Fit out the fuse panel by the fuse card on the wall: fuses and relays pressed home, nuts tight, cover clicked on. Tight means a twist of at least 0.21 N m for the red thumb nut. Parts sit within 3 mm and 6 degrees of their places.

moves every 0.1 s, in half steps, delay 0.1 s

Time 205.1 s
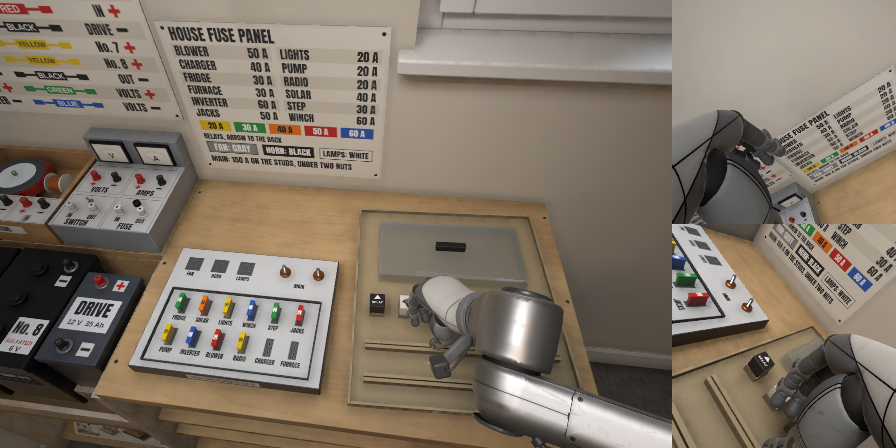C549 R534653321501600500467500595028t515529635i526573636m507573635r489543571e599575235 L439524359500600500497500400104t509510633i525388635m507387635r489387631e369520300

R583502495500530498500
R579502494501528498500
R571502494502526500500
R563502496500522500500e506486484
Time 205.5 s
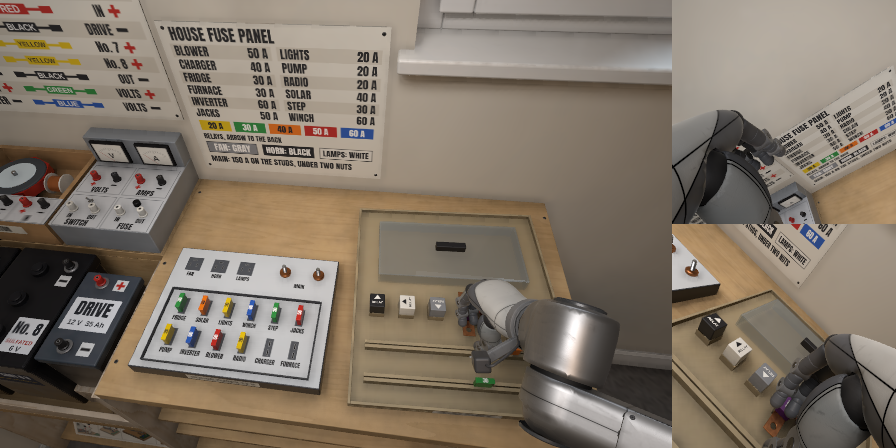C549 R552654320501600500489500599028t515529635i526573636m507573635r489543571e602572226 L440524359500600500497500400104t509510633i525388635m507387635r489387631e369520300

R557506496500520498500
R551510497500518498500
R547520496500516500500
R538534496500512500500
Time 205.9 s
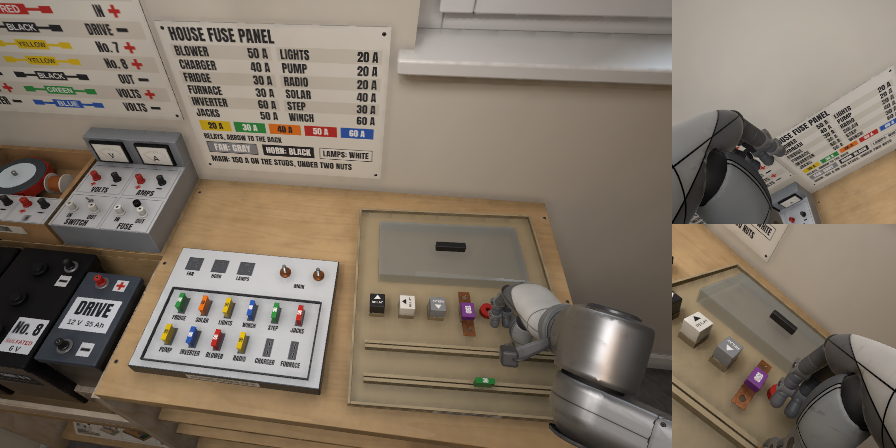C549 R565656320501600499503501600028t515529635i526573636m507573635r489543571e603570223 L439524359500600500497500400104t509510633i525388635m507387635r489387631e369520300

R528540497501510498500
R516538498
R504530499
R497524497500500500500
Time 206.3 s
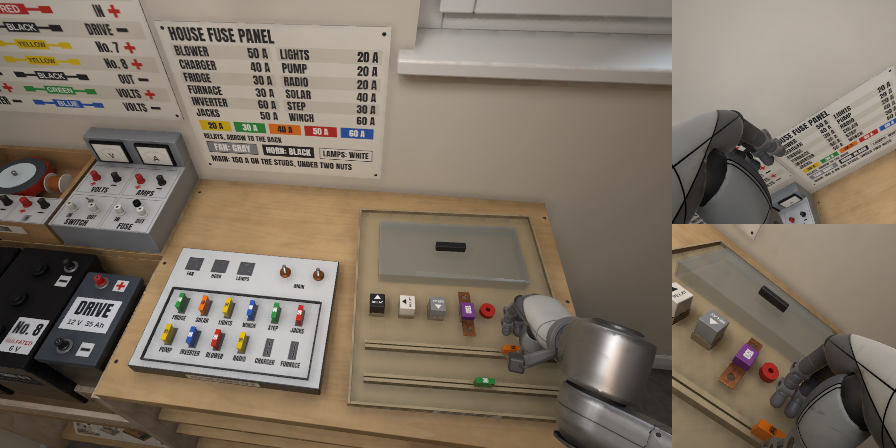C549 R570665320501600499509500600028t515529635i526573636m507573635r489543571e602575221 L440524359500600500497500400104t509510633i525388635m507387635r489387631e369520300

R497518497
R498510499
R498504499
hold
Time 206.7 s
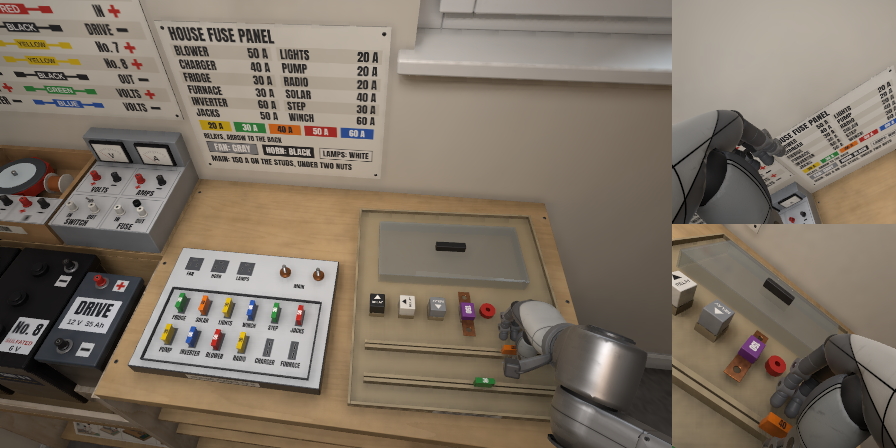C549 R570669320501600499509501600028t515529635i526573636m507573635r489543571e602579221 L439524359500600500497500400104t509510633i525388635m507387635r489387631e369520300

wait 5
R498496499
hold
hold
R498498499
Rt501504500i500497500m500498500
Rt500503500
R500498498t501507498i499496499m500497499
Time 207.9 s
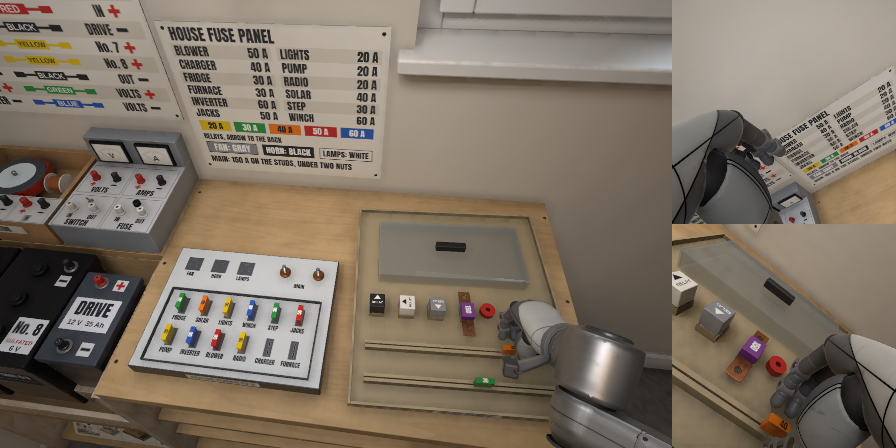C549 R570669320501600499509501600027t515529635i526573636m507572635r489543571e601579221 L440524359500600500497500400104t509510633i525388635m507387635r489387631e369520300

Rt500503500m500499500
Rt501505500i500495500m500496500
Rm500496500
Rt501505500i500496500m500495500
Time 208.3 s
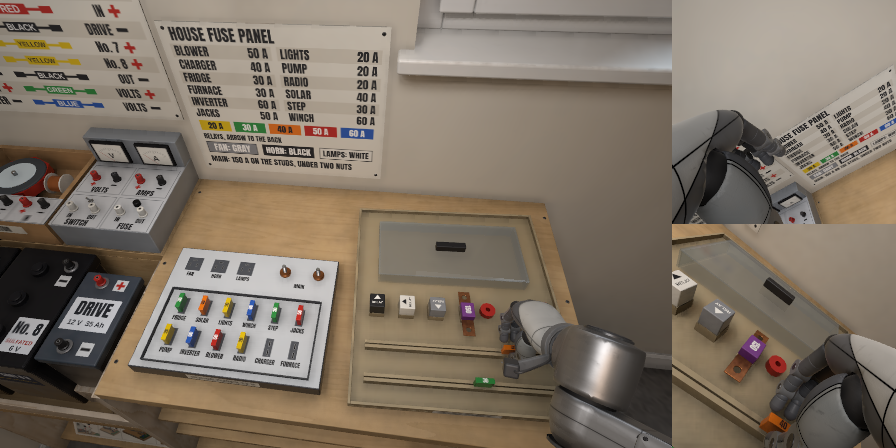C549 R570669320501600499509501600018t516535634i525568635m507570635r489543571e601579221 L440524359500600500497500400104t509510633i525388635m507387635r489387631e369520300

Rt501505500i500494500m500495500
Rt501505500m500495500
Rt501505500i500495500m500495500
Rt500500499i500499500m500495500
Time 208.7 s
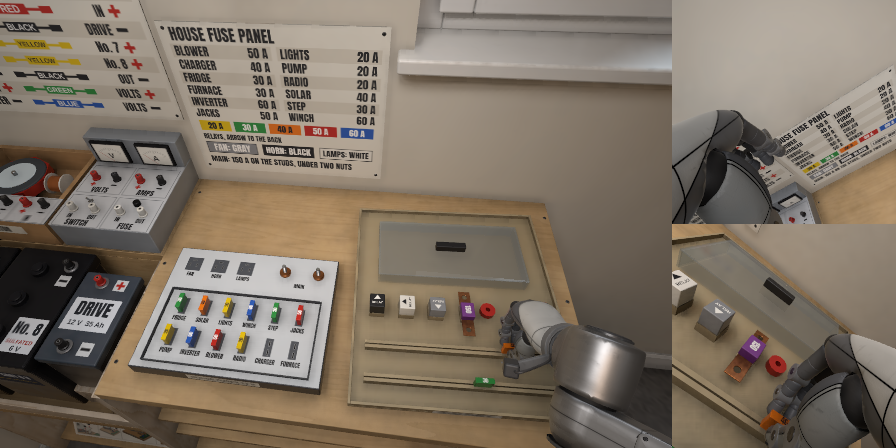C549 R570669320501600499509501600006t517540635i526562636m507563635r489543571e601579221 L440524359500600500497500400104t509510633i525388635m507387635r489387631e369520300

Rt500502499i499498499m500499499
Rt501509497i499495498m500498498r500500499
Rt502516495i499493497m500496497r500500497
Rt502518494i499492497m499494497
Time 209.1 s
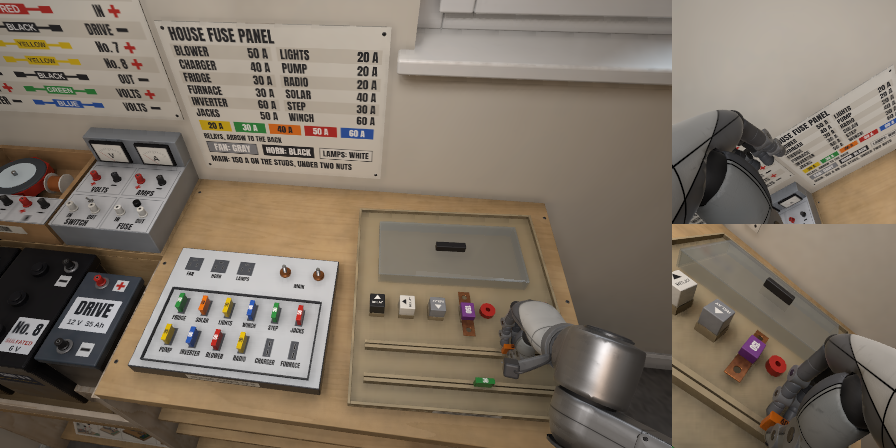C549 R570669320501600499509501600005t517540635i526561635m507561635r489543571e601579221 L439524359500600500497500400104t509510633i525388635m507387635r489387631e369520300

Rt502517494m499493497r500500497
Rt501516494r500500497
R498496499t501516494r500500497
R498488499t501516494r500500497
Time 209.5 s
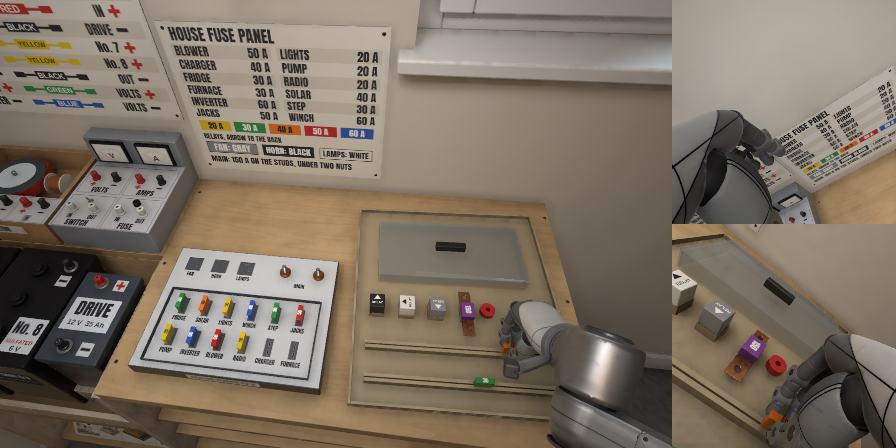C549 R570669320501600499509501600002t517542634i526560635m506561635r490543567e601579221 L440524359500600500497500400104t509510633i525388635m507387635r489387631e369520300

R498480499t501516494r500501497
R496466499t501516494r500501497
R489454499500496500500t501516494
R471440499500486502500t501516494r500501498e509454512
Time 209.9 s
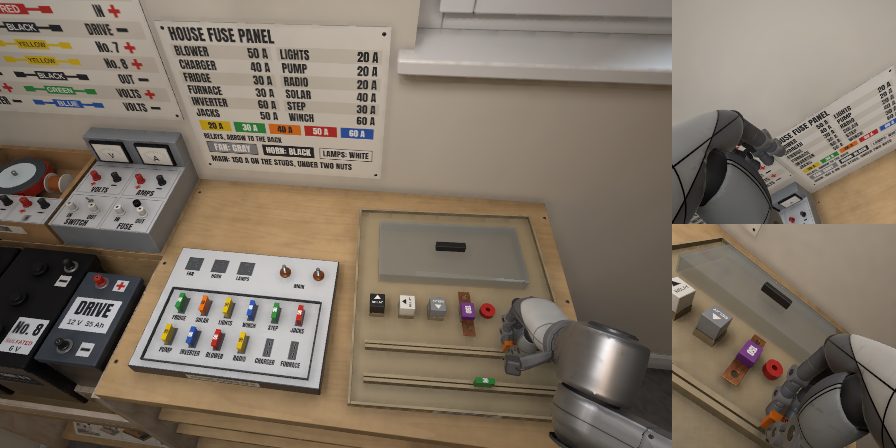C549 R570665320501600499509500600002t517542634i526560635m506561635r489544563e602576221 L440524359500600500497500400104t509510633i525388635m507387635r489387631e369520300

R451434500500476502500t501516494
R438450499500472500500t501516494r500501499
R431478497500472500500t501516494r499502499
R425494498500470500500t501516494
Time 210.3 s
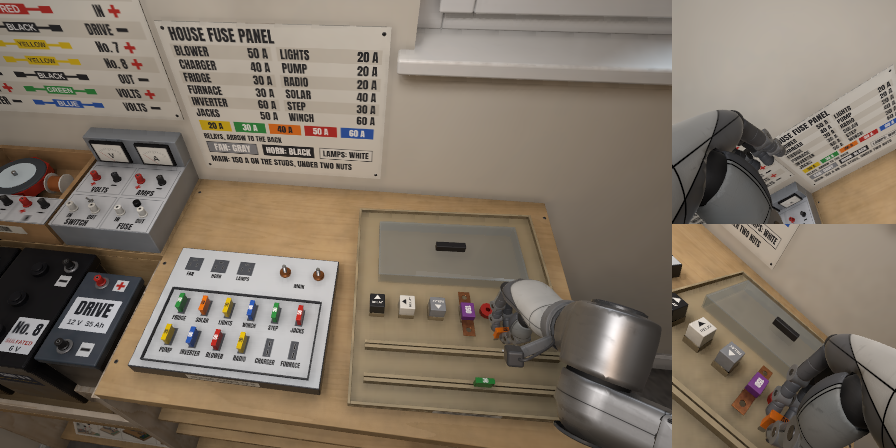C549 R561654320501600500494500600002t517542634i526560635m506561635r489545561e604568223 L439524359500600500497500400104t509510633i525388635m507387635r489387631e369520300

R421498499500468500500t501516494
R418496500500466502500t501516494
R413496497499464502500t501516494
R407496499498464500500t501516494e482506552
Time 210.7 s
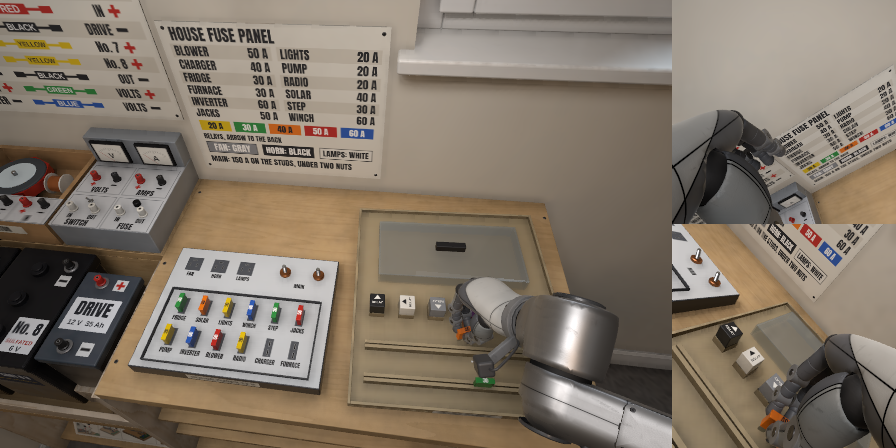C549 R545653320501600500471500596002t517542634i526560635m506561635r488547560e602570229 L440524359500600500497500400104t509510633i525388635m507387635r489387631e369520300

R405496499500464500500t501516494
R403496502500462500500t501516494
R405496499500462502500t501516494
R405496499500462502500t501516494
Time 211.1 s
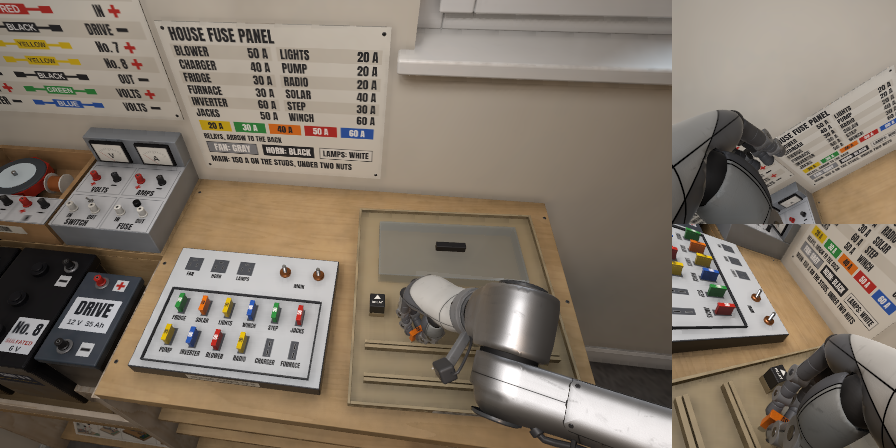C549 R525653320501600500446501584002t517542634i526560635m506561635r488547560e598572240 L439524359500600500497500400104t509510633i525388635m507387635r489387631e369520300

R405496499500464500500t501515494i498491497
R407498499500464500500t501515494
R408498496500464500500t501515494e458494572
R411496498500464500500t501516494
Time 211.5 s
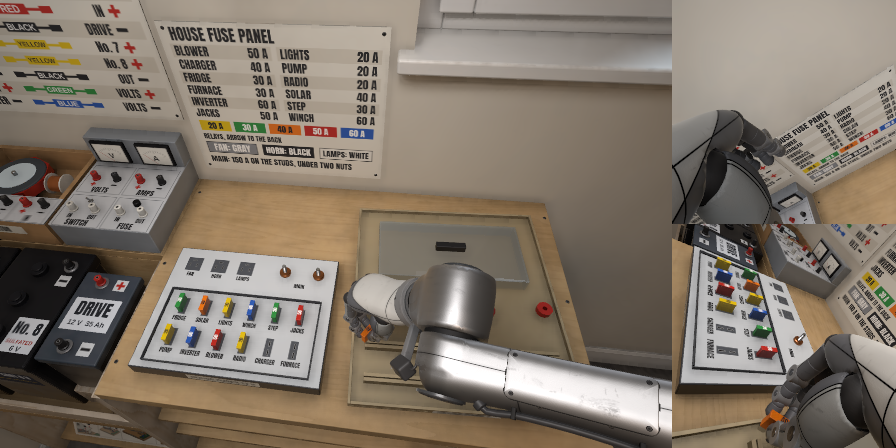C549 R506653321501600501426500567002t517542634i526560635m506561635r488547560e591574252 L440524359500600500497500400104t509510633i525388635m507387635r489387631e369520300

R415496499498464500500t501516494
R418496500499466502500t501516494
R422496501500468502500t501516494
R426496500500470500500t500516494
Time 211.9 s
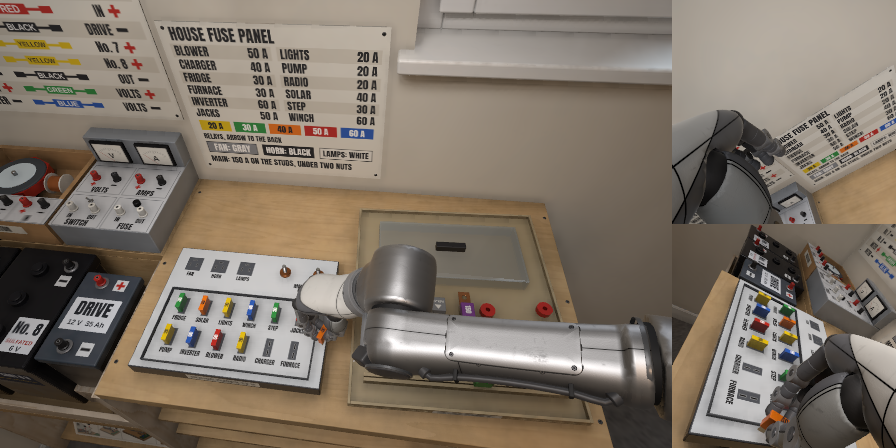C549 R488653321500600500411500545002t517542634i526560635m506561635r488547560e581572267 L439524359500600500497500400104t509510633i525388635m507387635r489387631e369520300

R430496499500472500500t500516494
R435500498500474502500t500516494
R444504500501474504500t500516494
R452514500503476505500t500516495
